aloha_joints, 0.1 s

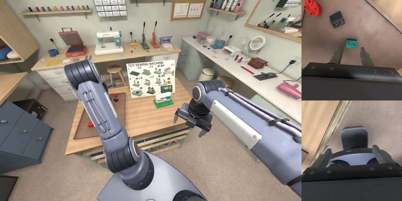R joints -78 24 -36 99 -1 75 43, 307 28 262, 0 0 -100, 0 -100 0, 110. L joints 51 25 -13 86 -5 52 -78, 274 622 63, 0 0 -100, -32 -95 0, 45. Torso joints 530. Base. Camera 36 47 691, 54 37 -75, 57 -82 0
[0.893, 0.434, -0.222, 1.509, -0.092, 0.902, -1.361, 0.41, -1.368, 0.420, -0.626, 1.732, -0.011, 1.308, 0.758, 1.00, 0.530, 0.000, 0.000, 0.000]

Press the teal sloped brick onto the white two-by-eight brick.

[0.893, 0.436, -0.223, 1.509, -0.093, 0.898, -1.360, 0.41, -1.368, 0.420, -0.626, 1.732, -0.011, 1.308, 0.759, 1.00, 0.530, 0.000, 0.000, 0.000]
